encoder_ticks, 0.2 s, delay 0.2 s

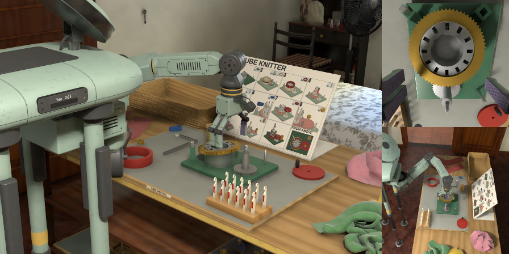R joints -48 111 74 109 65 97 24, 648 -88 112, 1 0 -100, 100 0 1, 120. Torso joints 581. Base. Camera -648 -1124 763, 69 64 -34, 68 -73 1
1504,3309,2886,3294,2791,3155,2318,120,581,0,0,2048

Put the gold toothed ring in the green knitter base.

1503,3302,2894,3302,2799,3146,2317,120,581,0,0,2048
